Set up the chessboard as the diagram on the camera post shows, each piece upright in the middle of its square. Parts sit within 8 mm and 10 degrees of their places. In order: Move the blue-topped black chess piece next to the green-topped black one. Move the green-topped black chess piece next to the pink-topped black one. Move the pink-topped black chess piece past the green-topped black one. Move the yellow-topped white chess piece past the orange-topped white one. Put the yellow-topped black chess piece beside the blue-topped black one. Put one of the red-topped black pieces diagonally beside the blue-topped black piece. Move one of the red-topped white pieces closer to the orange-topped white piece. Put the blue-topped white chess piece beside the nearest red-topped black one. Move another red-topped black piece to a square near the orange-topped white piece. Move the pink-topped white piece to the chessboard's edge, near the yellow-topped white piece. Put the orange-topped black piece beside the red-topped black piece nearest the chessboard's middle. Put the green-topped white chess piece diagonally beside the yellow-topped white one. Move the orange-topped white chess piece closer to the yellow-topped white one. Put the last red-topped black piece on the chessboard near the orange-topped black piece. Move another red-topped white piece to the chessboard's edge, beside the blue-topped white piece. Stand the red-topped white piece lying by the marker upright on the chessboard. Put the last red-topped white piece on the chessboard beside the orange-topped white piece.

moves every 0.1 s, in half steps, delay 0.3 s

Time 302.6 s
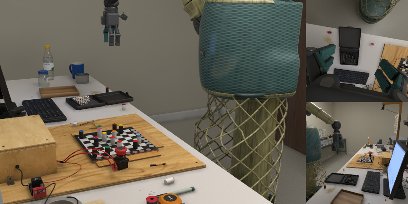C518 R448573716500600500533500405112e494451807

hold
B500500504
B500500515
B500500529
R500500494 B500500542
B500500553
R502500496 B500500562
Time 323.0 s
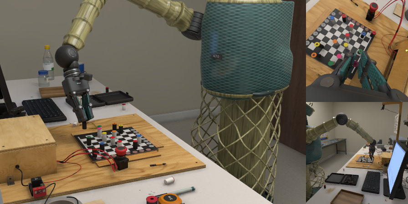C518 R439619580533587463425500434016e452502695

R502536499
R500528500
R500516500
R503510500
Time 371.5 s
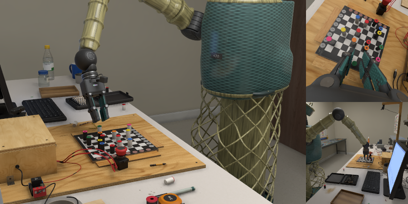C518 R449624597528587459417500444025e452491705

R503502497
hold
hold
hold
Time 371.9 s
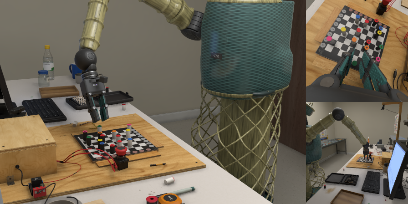C518 R450625597528587459417500444025e452491705

R500512500
R500526500
R500528500
R498520501500500500487
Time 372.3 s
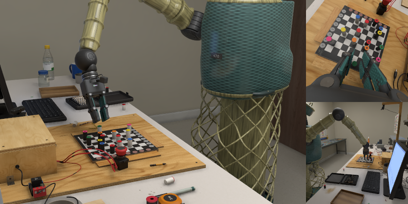C518 R450626597528587459417500444025e452492704

R500510500
hold
hold
R501498502
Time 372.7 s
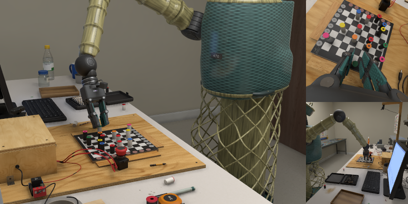C518 R449631597528587459417500444016e451495703

R501490502498500501495
R500478500
R500462500
R504452499e510472515
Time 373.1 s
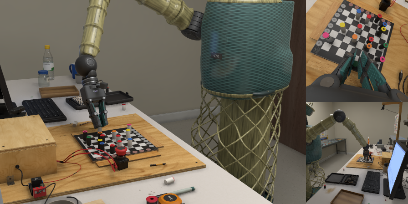C518 R449630597528587458417500444016e451494704

R516454494502496499500
R530462489502494499500
R553472478500490500500
R576482471500484500500
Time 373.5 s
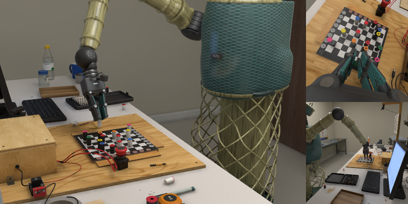C518 R451621596528587459418500443016e453489706

R596490464500480500500
R603496463500480500500
R599508464500480500500
R584514469499482498500e517516461
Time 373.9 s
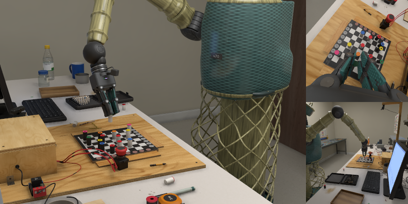C518 R469616589533587463426500433016e459485700

R561514476499488498500e508518472
R538512486500492500500
R519506494
R507502499
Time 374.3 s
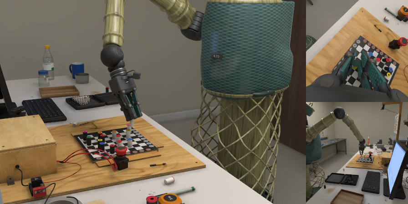C518 R485619584537587467433500425016e465487691

hold
hold
hold
hold
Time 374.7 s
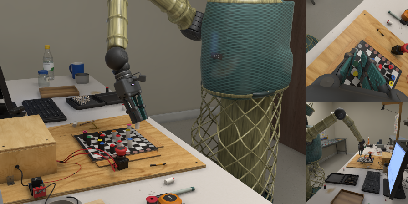C518 R487620583538587467435500424016e465487690

R498498501
hold
hold
hold
R502514499
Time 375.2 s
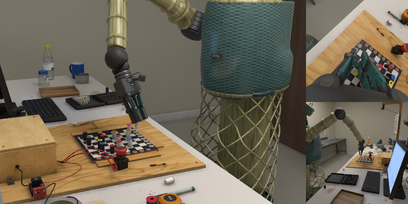C518 R487620583538587467435500424016e465487690

R504530499
R503540497
R502540499
R501532502
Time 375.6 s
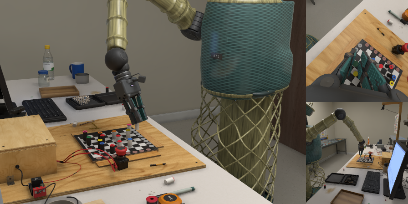C518 R487623583538587467435500424016e465489688

R501524502
R500512500
R500506500500500500510
R500502500500500500505
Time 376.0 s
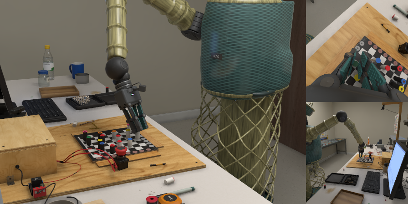C518 R487630583538587467435500424016e463494686

hold
hold
hold
R500494500
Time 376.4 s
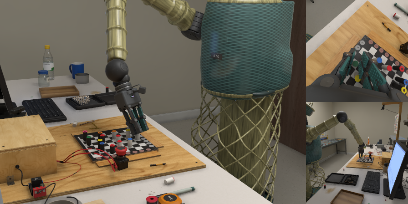C518 R487631583538587467435500424021e463495686

R500488500
R500480500
R500474500500500500504
R490468501500496500500
R476468503500492500500
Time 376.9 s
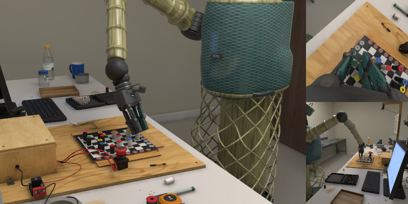C518 R487629583538587467435500424021e464493686

R453480504500484500500e472514522
R437494504500478500500
R430504505502476499500
R436508506502476499500
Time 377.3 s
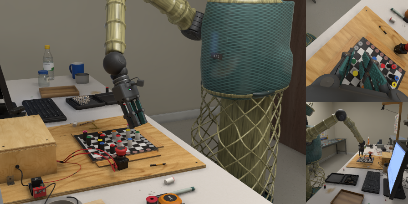C518 R483623583539587469438500421025e461492690

R451510505500482500500
R469510504500488500500
R484506500
hold
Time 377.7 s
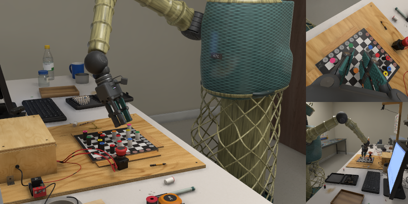C518 R469624585544587477453500412025e455500692

hold
hold
R501514502
R501528502
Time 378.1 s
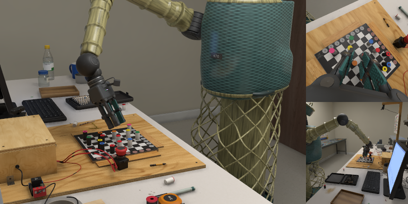C518 R466625585545587478456500410025e454502692

R503528500
R502520499
R500510500498500501500
hold
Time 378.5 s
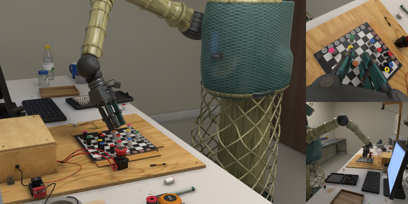C518 R466629585545587478456500410025e453505691

hold
R503498500500500500487
hold
hold
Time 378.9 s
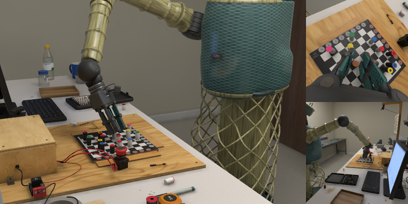C518 R466631585545587478456500410025e453505690

R500500500
R500498500
R500490500500500500495
R500476500
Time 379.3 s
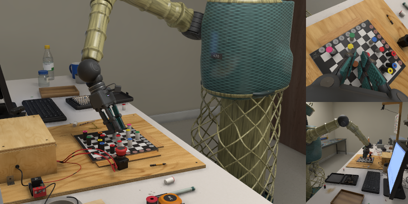C518 R466630585545587478456500410016e453505690

R500460500
R503450500500498500500e505474514
R509456508500492500500
R516468518502486499500
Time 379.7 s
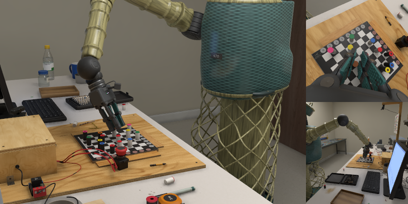C518 R466624585545587478456500410016e454502692

R520490523502484499500
R519504518500484500500
R512506511500490500500
hold
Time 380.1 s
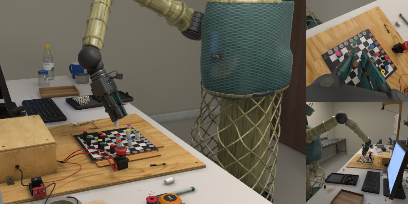C518 R469619589547587483466500406016e454498695

hold
hold
R502514499
R503528497
R502538499
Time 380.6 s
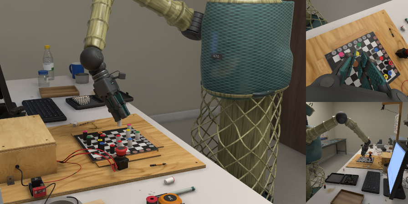C518 R470620590547587484468500405016e454498695

R500540500
R501534502
R500522500
R500514500
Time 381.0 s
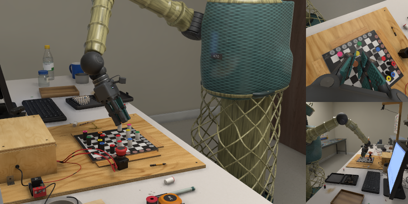C518 R471626589548587484468500405016e453503692

R501506502500500500510
R501502502500500500505
hold
hold
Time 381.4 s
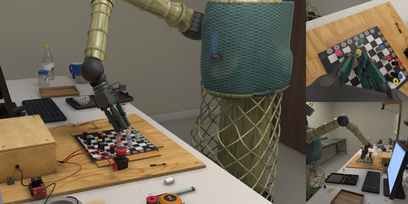C518 R470631589547587484468500405016e453505691

R502498499
R502492499
R500488500e497496508
R500480500
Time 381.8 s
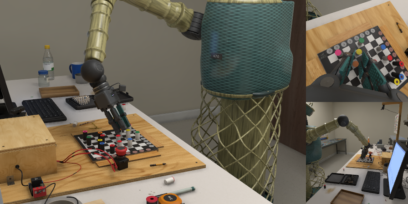C518 R471631589548587484468500405021e453505691

R500472503500498500504
R499466514500496500500
R496464532500492500500
R489464560500484500500
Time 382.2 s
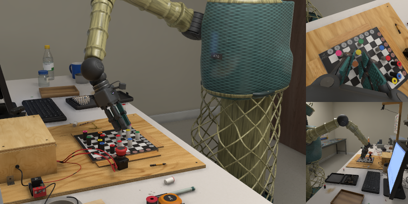C518 R470627589548587484468500405021e453503693

R484468585500476500500
R480478605502472499500e472476572
R479492619502468499500e469486577
R477500626502464499500e472488577
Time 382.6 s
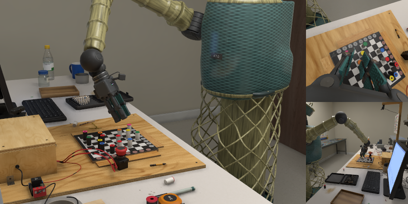C518 R469620599548587488477499403025e451496703

R477500626503464500500e475488578
R479500628503464500500
R479500628503464500500
R477500629503466500500
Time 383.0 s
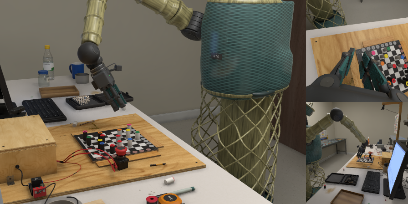C518 R463618629550587502505499400025e444492721

R476500627502466499500e488490580
R474500626502464499500e487494583
R476500627503464500500e493492580
R477500626503464500500e497490582
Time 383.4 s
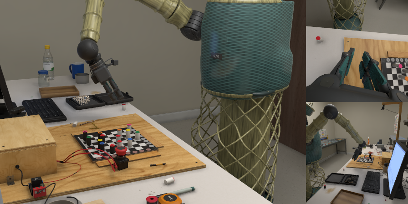C518 R459618653548587513527499404025e441489739

R477498626503464500500e502492581
R476498627503464500500e504490584
R474500626503464500500e507492584
R474500626501464502500e511492586
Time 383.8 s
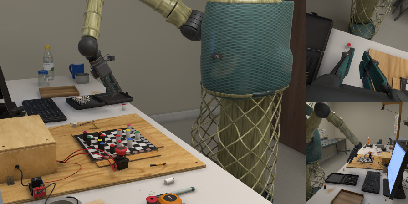C518 R453618681543587524551499414025e440488758

R477498626503466500500e514494589
R477498626503466500500e518494588
R474500626504464502500e524496588
R474500626504464502500e529494588
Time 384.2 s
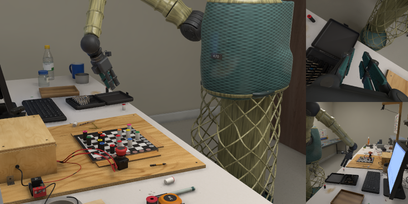C518 R447618709535587534572499430025e442487779

R474506626503464500500e531494584
R476526625503464500500e525500568
R476548622501466502500e520500547
R477552610503468503500e519470494
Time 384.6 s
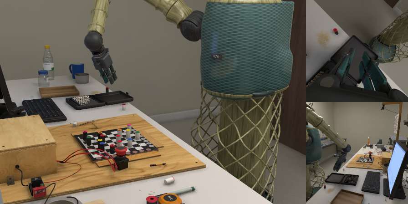C518 R441619737525587542587499451025e448486800

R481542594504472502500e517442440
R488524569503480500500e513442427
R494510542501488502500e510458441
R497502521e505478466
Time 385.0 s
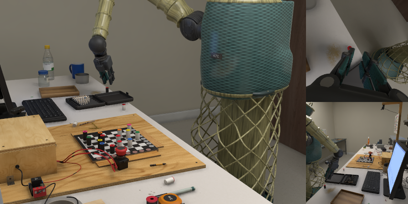C518 R436629762514587547596499473025e452481801

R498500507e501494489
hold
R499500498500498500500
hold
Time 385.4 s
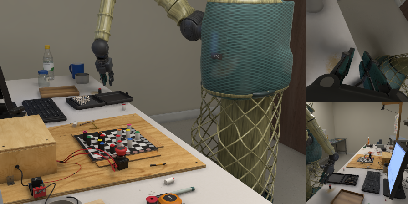C518 R435631770510587549598500481025e453476794

R502496496
R493488492e503484473
R483484486e508474451
R468490472
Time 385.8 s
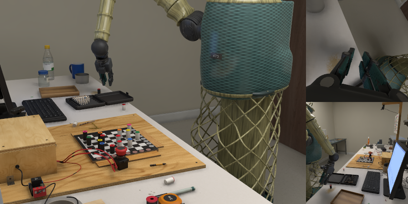C518 R434632770509587549598500482025e453476794

R457500463
R462508472500502500500
R474512483
R489506491e490510498
